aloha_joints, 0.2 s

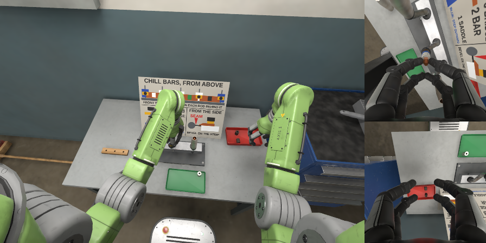R joints 13 -25 89 49 119 149 16, 464 -283 1042, 0 0 -100, -1 100 0, 35, tips 18 -26 146, 18 26 146, -18 26 146, -18 -25 146. L joints -17 -21 80 47 130 134 -58, 468 76 983, -1 0 -100, 91 -42 -1, 9, tips 19 13 146, 18 -11 146, -18 -5 147, -18 6 147. Torso joints 814. Base. Head 5 55. Camera 105 6 1650, 57 5 -82, 9 -100 0
[-0.305, -0.365, 1.394, 0.814, 2.269, 2.345, -1.004, 0.07, 0.019, 0.013, 0.146, 0.018, -0.011, 0.146, -0.018, -0.005, 0.147, -0.018, 0.006, 0.147, 0.222, -0.433, 1.549, 0.862, 2.077, 2.605, 0.274, 0.28, 0.018, -0.026, 0.146, 0.018, 0.026, 0.146, -0.018, 0.026, 0.146, -0.018, -0.025, 0.146, 0.814, 0.000, 0.000, 0.000, 0.086, 0.959]

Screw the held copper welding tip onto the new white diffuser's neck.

[-0.304, -0.391, 1.426, 0.798, 2.279, 2.328, -1.159, 0.00, 0.018, 0.004, 0.141, 0.019, 0.002, 0.140, -0.018, 0.011, 0.139, -0.018, -0.010, 0.139, 0.223, -0.434, 1.549, 0.863, 2.077, 2.605, 0.274, 0.28, 0.018, -0.026, 0.146, 0.018, 0.026, 0.146, -0.018, 0.026, 0.146, -0.018, -0.025, 0.146, 0.814, 0.000, 0.000, 0.000, 0.087, 0.959]
